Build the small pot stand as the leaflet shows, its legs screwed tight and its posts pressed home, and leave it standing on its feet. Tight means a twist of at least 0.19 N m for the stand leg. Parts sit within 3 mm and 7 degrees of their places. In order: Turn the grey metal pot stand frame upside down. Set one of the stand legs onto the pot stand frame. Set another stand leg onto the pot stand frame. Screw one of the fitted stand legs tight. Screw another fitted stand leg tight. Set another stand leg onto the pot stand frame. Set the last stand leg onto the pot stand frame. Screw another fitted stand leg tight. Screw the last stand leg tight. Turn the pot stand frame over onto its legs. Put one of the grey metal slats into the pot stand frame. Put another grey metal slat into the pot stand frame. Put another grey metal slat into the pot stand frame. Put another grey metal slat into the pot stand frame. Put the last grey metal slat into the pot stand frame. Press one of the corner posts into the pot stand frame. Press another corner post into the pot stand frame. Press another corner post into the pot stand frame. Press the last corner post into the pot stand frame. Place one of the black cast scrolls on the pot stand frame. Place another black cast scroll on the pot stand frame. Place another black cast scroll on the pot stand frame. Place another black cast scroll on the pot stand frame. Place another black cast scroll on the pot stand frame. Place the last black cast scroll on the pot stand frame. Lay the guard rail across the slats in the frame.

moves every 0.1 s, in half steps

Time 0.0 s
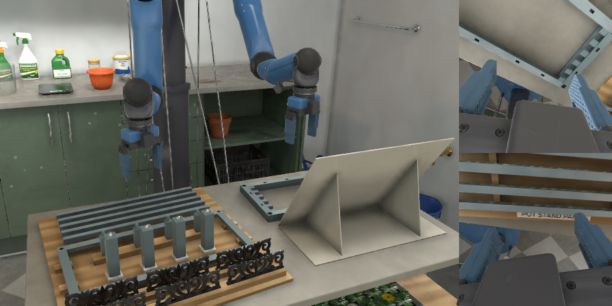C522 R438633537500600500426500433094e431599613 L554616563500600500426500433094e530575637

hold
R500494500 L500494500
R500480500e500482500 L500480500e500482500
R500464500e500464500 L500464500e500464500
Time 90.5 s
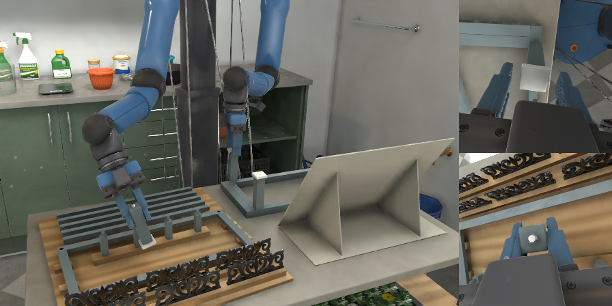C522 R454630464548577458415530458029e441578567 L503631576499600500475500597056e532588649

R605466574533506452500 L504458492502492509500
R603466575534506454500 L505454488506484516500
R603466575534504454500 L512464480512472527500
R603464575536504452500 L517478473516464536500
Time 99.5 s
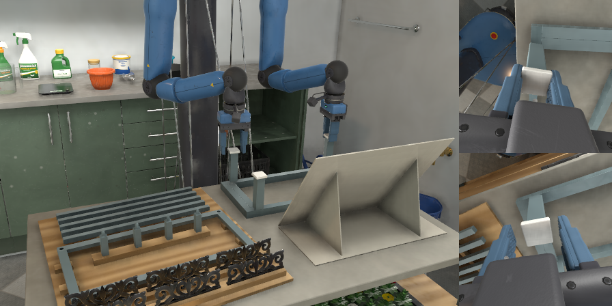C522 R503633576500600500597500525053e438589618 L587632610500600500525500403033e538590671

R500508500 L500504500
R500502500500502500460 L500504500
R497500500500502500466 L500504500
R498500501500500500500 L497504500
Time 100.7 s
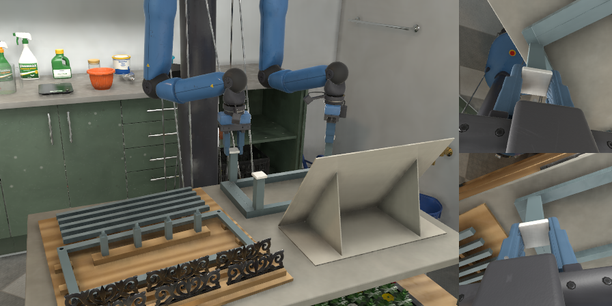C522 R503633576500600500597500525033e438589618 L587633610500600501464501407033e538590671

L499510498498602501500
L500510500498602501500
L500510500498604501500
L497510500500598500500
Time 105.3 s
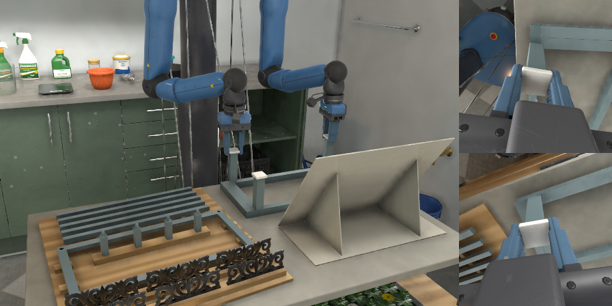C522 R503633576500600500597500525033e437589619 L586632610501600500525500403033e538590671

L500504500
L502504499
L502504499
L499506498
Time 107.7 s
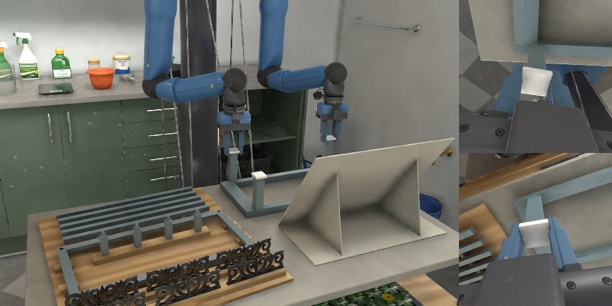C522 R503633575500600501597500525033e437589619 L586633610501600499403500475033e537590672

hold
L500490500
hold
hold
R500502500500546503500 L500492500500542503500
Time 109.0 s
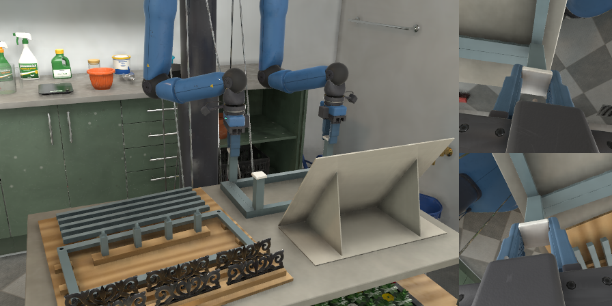C522 R503633576500600500510500401033e437589619 L586634609499600500475500597033e538590671

R500502500500610500500 L500496500500592500500
R497500500500610500500 L500496500500556500500
R497500500500610500500 L499494498500520500500
R498500501500610500500
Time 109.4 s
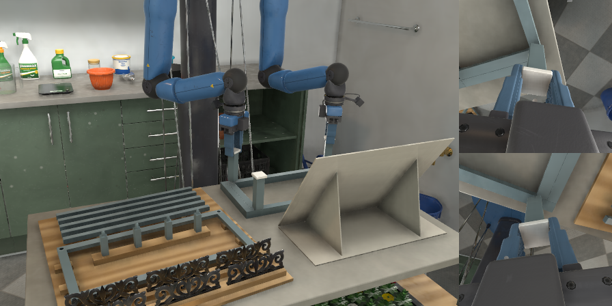C522 R503633575500600500432500426033e437589619 L586634609499600500510500600033e538590671

R498500501500610500500
R499500498500610500500
R499502498500610500500
R499502498500610500500
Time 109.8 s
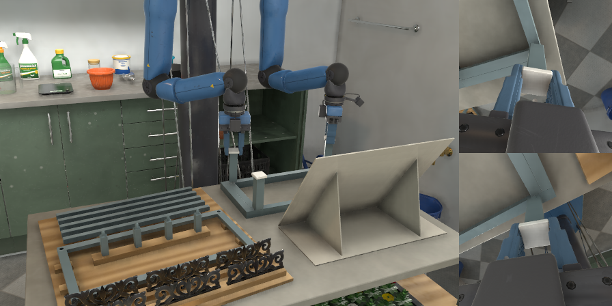C522 R503633575500600500400500502033e437589618 L586634609499600500510500600033e538590671

R499500498500608500500
R497502500500610500500
R497502500500610500500
R499502498500608500500
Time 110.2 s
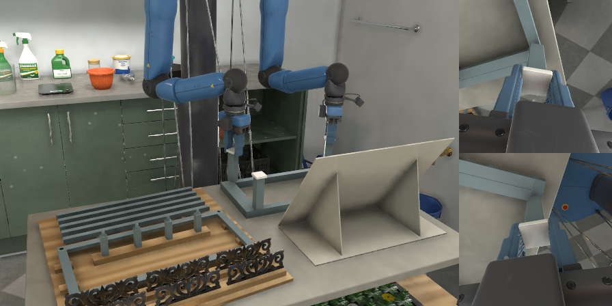C522 R503633575500600500435500576033e437589619 L586634609499600500510500600033e538590671

R499502498500610500500
R499502498500610500500
R499502498500602500522 L500494500500500500522
R499502498500562500500
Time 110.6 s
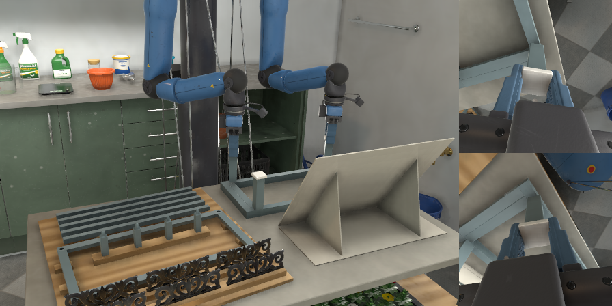C522 R503633575500600500506500600033e437589618 L586634610499600500510500600033e538590671

R499502498500520500500
hold
L498496501
hold
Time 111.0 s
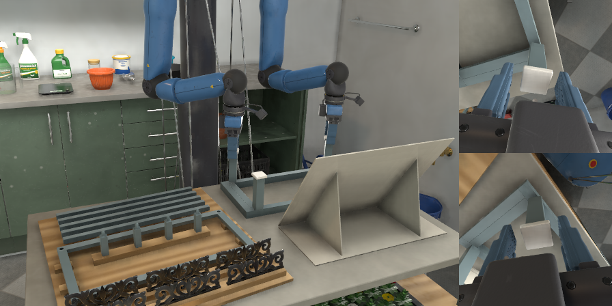C522 R503634575500600500510500600055e437589618 L586633609499600500510500600055e538590671

R500498500500492500500 L498502501500492500500
R500498500500454500500 L500500500500452500500
R501500502500410500500 L498500501500410500500
R501500502500392500500 L498500501500392500500
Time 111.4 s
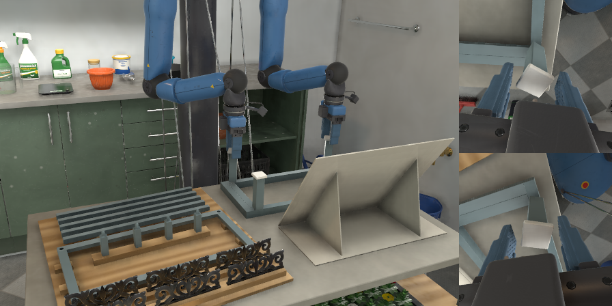C522 R503634575500600500474500597055e437589618 L586633609500600500474500597055e538590671

R500500500500390500500 L500500500500390500500
R500498500499388498500 L500498500500390500500
R500498500500388500500 L498498501500388500500
R500500500500390500500 L498498501500388500500
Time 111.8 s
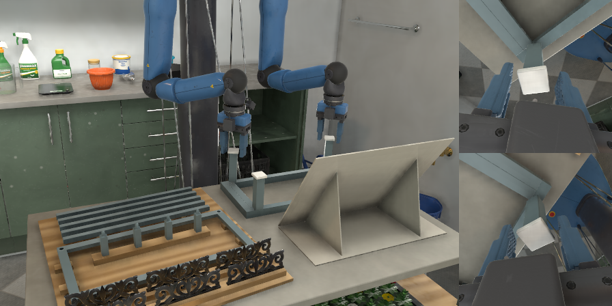C522 R503633575500600500406500534055e437589618 L586633610500600499406500534055e538590672

R500500500500390500500 L500500500500390500500
R498498501500388500500 L499500498500390500500
R500498500500390500500 L499500498500390500500
R500500500500390500500 L500498500500388500500
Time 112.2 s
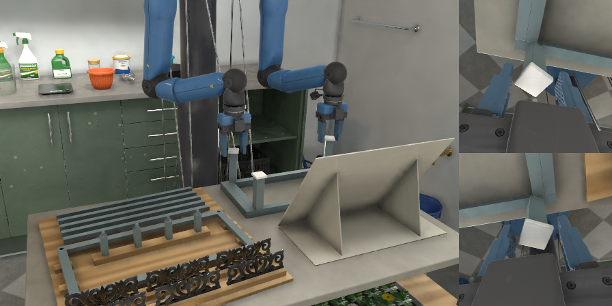C522 R503633575501600500413500451055e437589619 L586633609501600500413501451055e538590672

R500500500500388500500 L501500502498388501500
R498500501500388500500 L500500500498390501500
R498500501500390500500 L500500500500390500500
R500500500500390500500 L500498500500388500500
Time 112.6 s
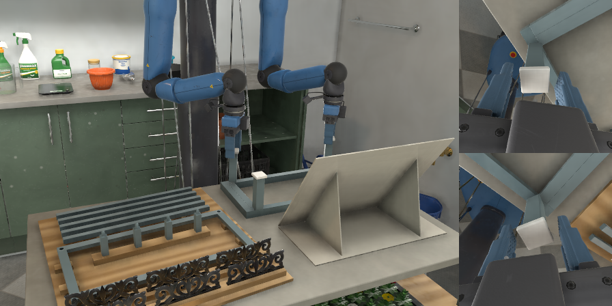C522 R503634576501600500480501402055e437589619 L587633610501600500480500402055e538590672

R500500500500390500500 L501498502500388500500
R500498500498388501500 L501500502500390500500
R500498500498388501500 L500500500500390500500
R500500500500390500500 L500500500500388500500
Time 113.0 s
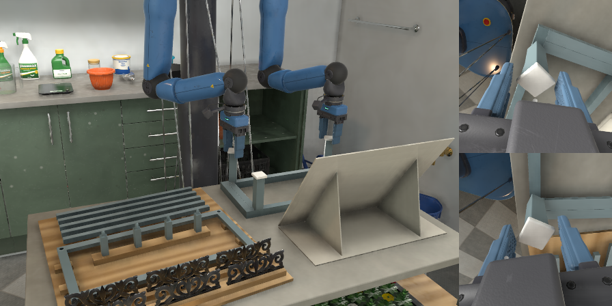C522 R503633576500600500561500421055e437589618 L587633610500600501561500421055e538590671

R498500501500390500500 L500500500500388500500
R498500501500388500500 L500500500500390500500
R500500500500396500460 L500498500500398500460
R502500499500438500460 L500498500500436500460
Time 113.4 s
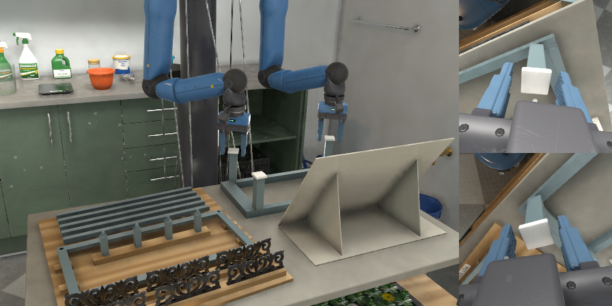C522 R503634576500600500599500486055e437589618 L586633610500600501599500487055e538590671

R502500499500480500460 L500500500499478498460
R500500500500496500500
R498498501500500500460
R498498501500500500490 L500498500500500500460
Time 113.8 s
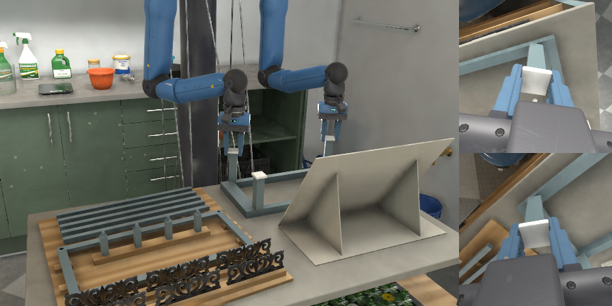C522 R503634575500600500600500490033e437589618 L587633610500600500600500491033e538590671

R498498501500500500490 L500498500500500500466
R498498501500500500490
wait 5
R500498500500548500500 L500500500500548500500
R499498498500596500500 L500500500500596500500
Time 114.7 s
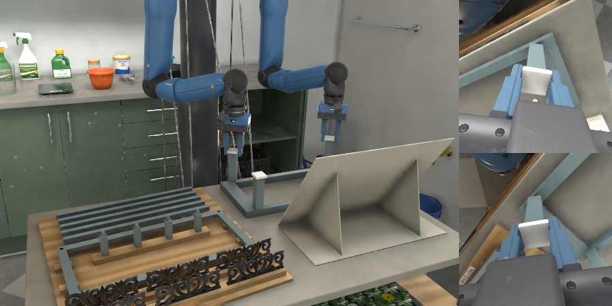C522 R503634575500600500594500466033e437589618 L587633610500600500594500466033e538590671

R499498498500610500500 L500500500500610500500
R499498498500610500500 L500500500501610502500
R499498498500612500500 L499500498500612500500
R499498498500612500500 L497500500500612500500
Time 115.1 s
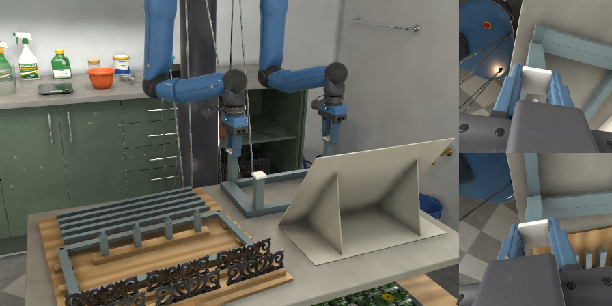C522 R503634576500600501536500407033e437589618 L587633610501600500536500407033e538590671

R499498498500610500500 L497500500500610500500
R499498498500612500500 L497500500500610500500
R499498498500612500500 L497500500500612500500
R499498498500612500500 L498500501500612500500
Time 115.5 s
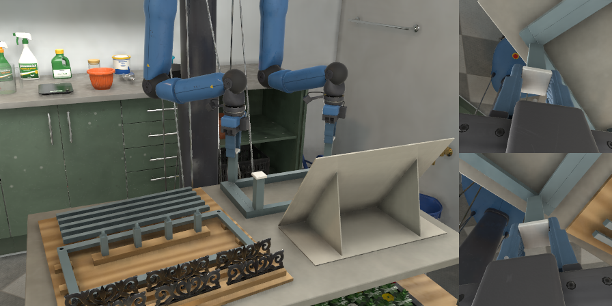C522 R503634575500600500453501412033e437589619 L587633610500600499453500412033e538590672

R499498498500612500500 L498500501500612500500
R497498500500612500500 L500498500502612499500
R497498500500610500500 L500498500502610499500
R497498500500610500500 L500498500500610500500
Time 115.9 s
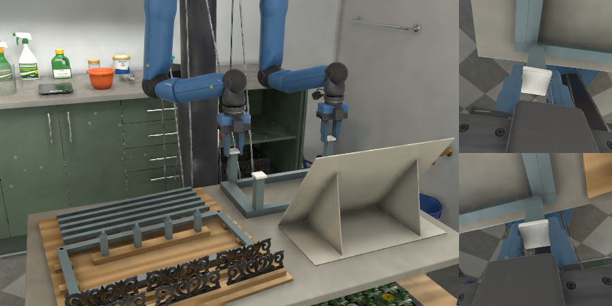C522 R503634575501600500403501478033e437589619 L587633609500600500403500477033e538590672

R497498500500612500500 L500498500500612500500
R498498501500612500500 L500498500499612498500
R497498500500612500500 L498498501499612498500
R496498501500610500500 L500498500500610500500
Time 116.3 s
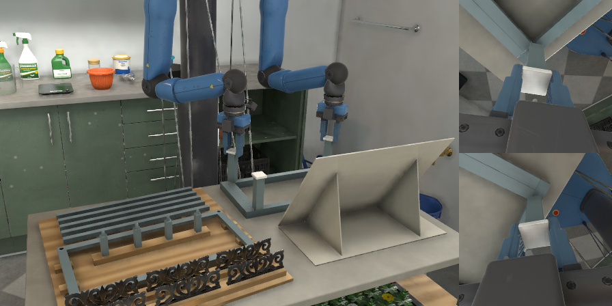C522 R503634575500600500420500559033e437589619 L586633609499600500419500559033e538590671

R496498501500610500500 L500498500500610500500
R496498501500612500500 L500498500499612498500
R496498501500612500500 L500498500499612498500
R496498501500604500522 L500498500500604500522
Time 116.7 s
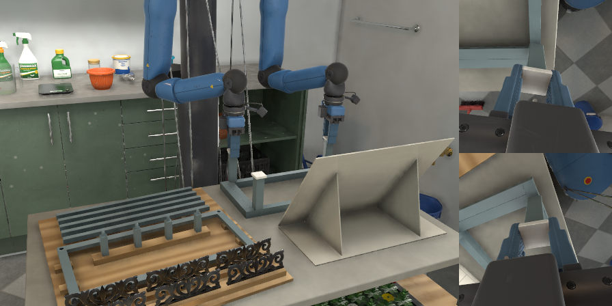C522 R503634575500600500481500598033e437589619 L586633609499600500481500598033e538590671

R496498501500564500500 L500498500500564500500
hold
R500500500500502500500
hold
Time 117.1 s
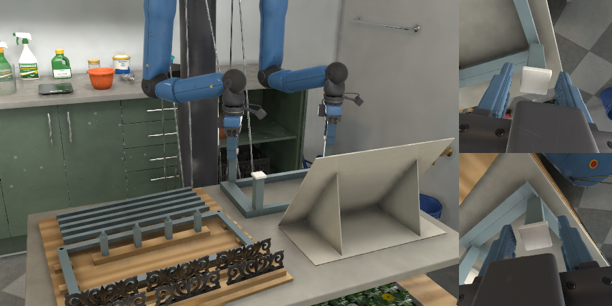C522 R503634576500600500510500600055e437589619 L586633610500600500510500600055e538590671

hold
R500498500500492500500 L500502500500492500500
R500498500500452500500 L500500500500454500500
R498500501500410500500 L500500500500412500500
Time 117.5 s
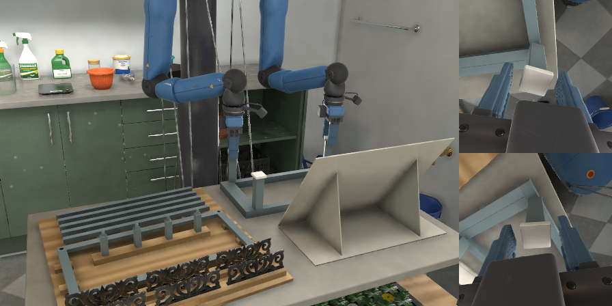C522 R503634575500600500494500600055e437589619 L586633609500600500494500600055e538590671

R498500501500394500500 L500500500499392498500
R500500500500390500500 L500500500500388500500
R500500500500388500500 L500498500500390500500
R500500500500388500500 L500498500500390500500
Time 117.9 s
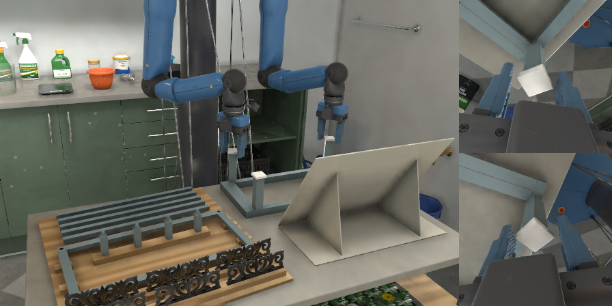C522 R503634575500600499415500553055e437589619 L586633609500600500415500553055e538590671

R500500500500390500500 L500500500500388500500
R499498498500390500500 L500500500500388500500
R499498498500388500500 L500500500500390500500
R500500500500390500500 L500500500500390500500
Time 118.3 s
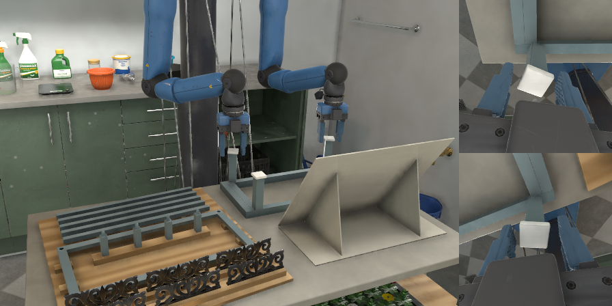C522 R503634575501600500404501471055e437589619 L587634609500600500404500471055e538590671

R500500500500390500500 L500500500500388500500
R502498499500388500500 L498500501500388500500
R502498499498388501500 L498500501500390500500
R500500500498390501500 L501498502500390500500
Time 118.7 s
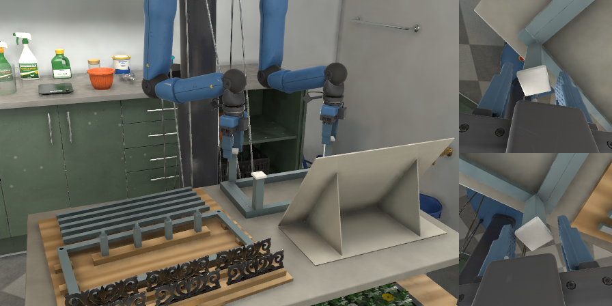C522 R503634575501600500460500409055e437589619 L587634610500600500460500409055e538590672

R501500502500390500500 L501498502500390500500
R501500502500390500500 L500500500500388500500
R500500500500390500500 L500500500500388500500
R500500500500388500500 L500498500499390498500
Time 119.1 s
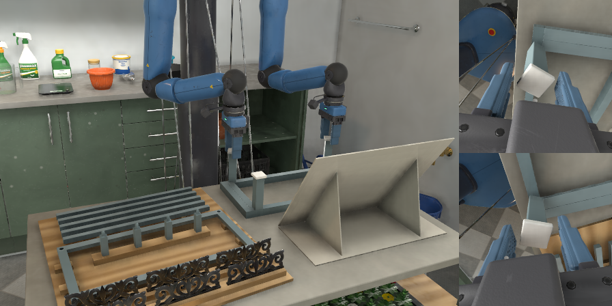C522 R503634575501600501542500409055e437589619 L587633610500600501543500410055e538590671

R500500500500388500500 L500498500499390498500
R498498501500388500500 L500500500500388500500
R498498501500390500500 L500500500500388500500
R500500500500398500460 L498498501500398500460
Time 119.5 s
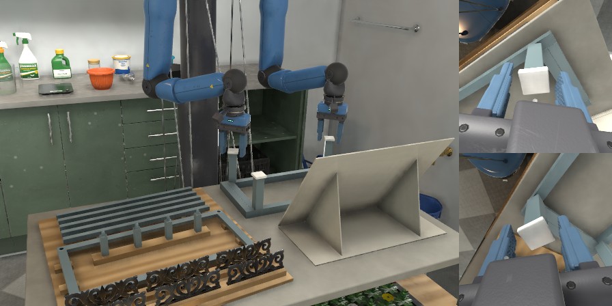C522 R503634576500600501596500472055e437589619 L586633610500600501596500472055e538590671

R500500500500436500460 L498498501500438500460
R500500500500478500460 L500500500500478500460
R500500500500498500460
R500500500500500500463 L500500500500500500460
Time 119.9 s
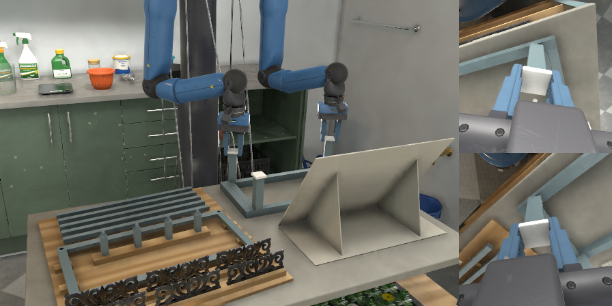C522 R503634575500600501600500491033e437589618 L586633610500600501600500491033e538590671

L500500500500500500466
hold
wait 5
R498500501500548500500 L500500500500548500500
R498500501500596500500 L500500500500596500500
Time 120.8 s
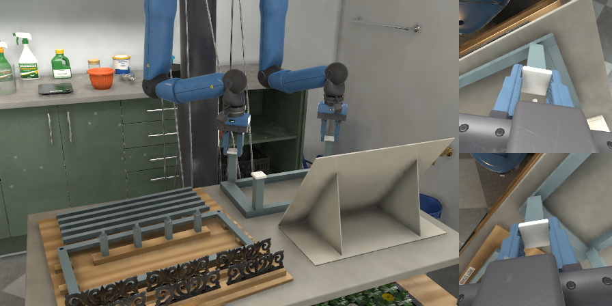C522 R503634576500600501594500466033e437589619 L586633610500600501594500466033e538590671

R498500501498610501500 L500500500500610500500
R500500500498612501500 L500500500500610500500
R500500500500612500500 L500500500500612500500
R500500500500610500500 L500500500500612500500
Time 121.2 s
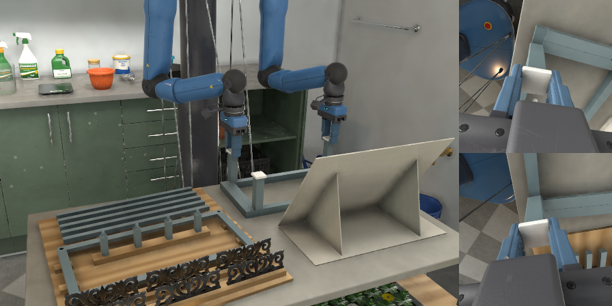C522 R503634576501600500536500407033e437589619 L587633610501600500536500407033e538590671

R500500500500610500500 L500500500500610500500
R500500500500612500500 L498500501500610500500
R500500500500612500500 L498500501500612500500
R502502499500612500500 L500500500500612500500
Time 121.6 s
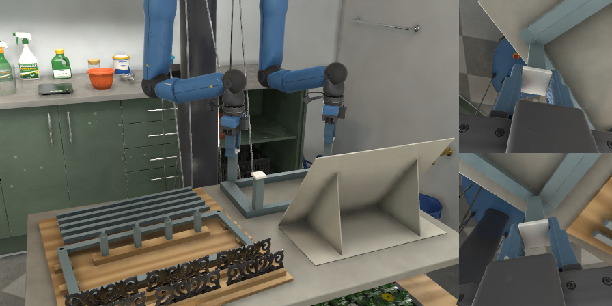C522 R503634576501600500453500412033e437589619 L587633610501600500453500412033e538590672

R502502499501610502500 L498502501500610500500
R500500497500610500500 L498502501500610500500
R499500498500612500500 L500502500500612500500
R500500497500612500500 L500502500500612500500
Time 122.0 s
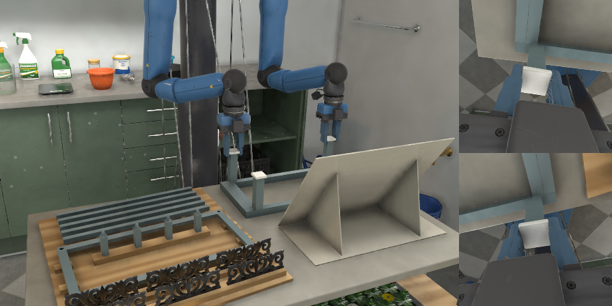C522 R503634575500600499402500478033e437589619 L587634609500600499403500478033e538590672

R500500497500612500500 L501502502500612500500
R499500498500612500500 L501502502500610500500
R499500498500610500500 L501502502500610500500
R499500498500610500500 L501502502500612500500
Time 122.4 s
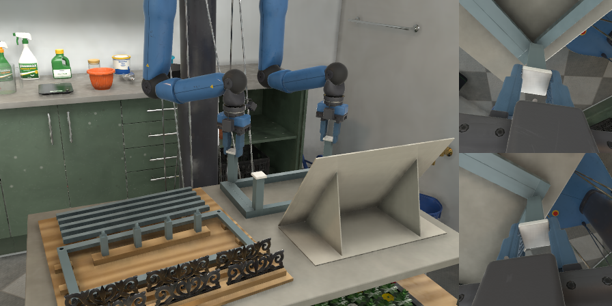C522 R503634575500600499419500559033e437589619 L586634609500600499419500559033e538590672

R499500498500612500500 L501502502500612500500
R499500498500612500500 L501502502500610500500
R499500498500612500500 L503502500500610500500
R499500498500604500522 L503502500500604500522
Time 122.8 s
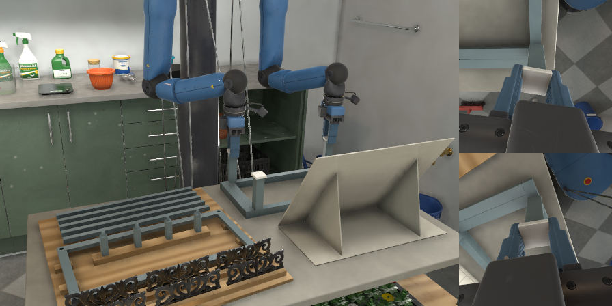C522 R503634575499600500491500600033e437589618 L586634610499600500491500600033e538590671

R499500498500564500500 L503502500500564500500
hold
L503502500500502500500
L503502500500500500500
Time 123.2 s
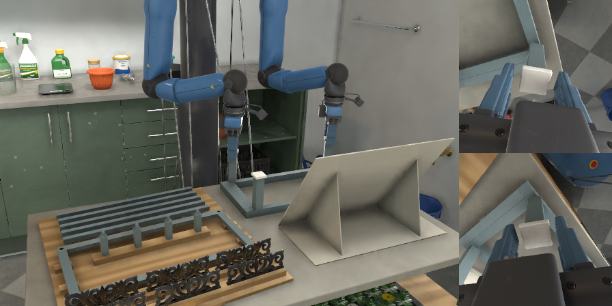C522 R503634575499600500510500600049e437589618 L586634610499600500510500600053e538590671

L500500500
R500500500500492500500 L498498501500492500500
R500500500500452500500 L498498501500452500500
R500500500500410500500 L500500500500410500500
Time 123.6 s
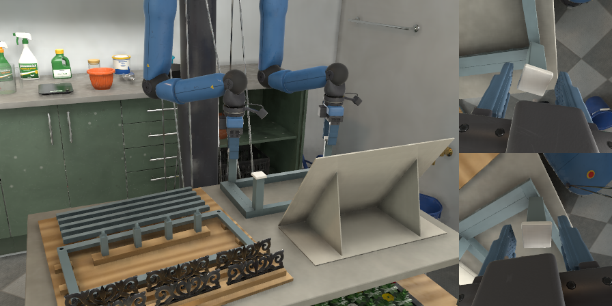C522 R503634575499600500484500599055e437589618 L586634610499600500484500599055e538590671

R500500500500394500500 L502500499500392500500
R500500500500390500500 L500500500500390500500
R500500500502388499500 L499500498500390500500
R500500500502388499500 L497500500500390500500
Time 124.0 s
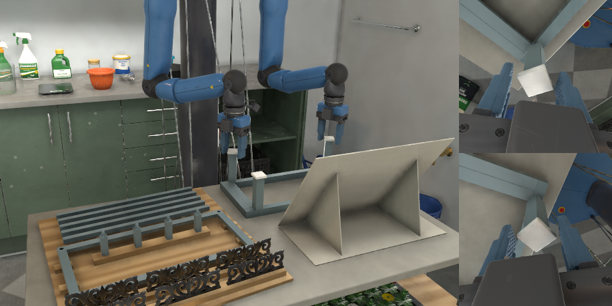C522 R503634575500600500415500553055e437589619 L586634609500600499415500553055e538590672

R500500500500390500500 L500498500500388500500
R500498500500390500500 L500498500500388500500
R500498500500388500500 L500500500500388500500
R500500500500388500500 L500500500500390500500
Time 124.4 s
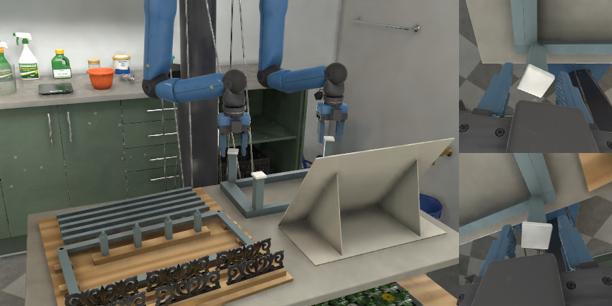C522 R503634575500600500404500471055e437589619 L587634609501600499405500470055e538590672

R498500501500390500500 L500500500500390500500
R498500501500390500500 L500500500500390500500
R500500500500388500500 L500500503500388500500
R500498500500390500500 L500500503500388500500
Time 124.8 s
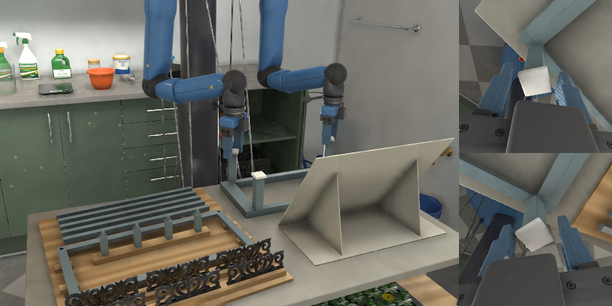C522 R503634575500600500450500413055e437589619 L587634610501600500450501413055e538590672

R500498500500390500500 L500500500498390501500
R500500500500388500500 L500498500498390501500
R500500500500388500500 L500498500500388500500
R500500500500390500500 L500500500500388500500
